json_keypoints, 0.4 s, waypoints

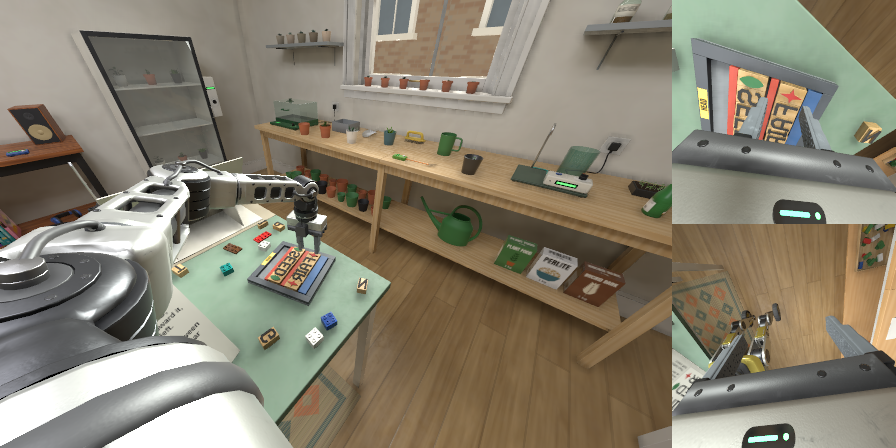R 312 -346 1241, 0 0 -100, 0 -100 0, 110. L 465 470 889, -2 -1 -100, 36 -93 0, 45. Base. Head 40 36. Camera 107 56 1376, 62 52 -59, 64 -77 0
{"right": {"points": [312.2, -345.5, 1360.6, 312.2, -280.5, 1240.6, 312.1, -410.5, 1240.6]}, "left": {"points": [467.5, 470.5, 1008.9, 476.5, 439.3, 888.9, 453.0, 500.0, 889.0]}, "base": [0.0, 0.0, 0.000], "head": [0.698, 0.629]}

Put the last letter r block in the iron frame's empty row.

{"right": {"points": [311.9, -345.3, 1360.8, 312.0, -280.3, 1240.8, 311.8, -410.3, 1240.8]}, "left": {"points": [390.5, 509.9, 1021.4, 412.8, 482.9, 901.6, 361.1, 528.7, 901.5]}}
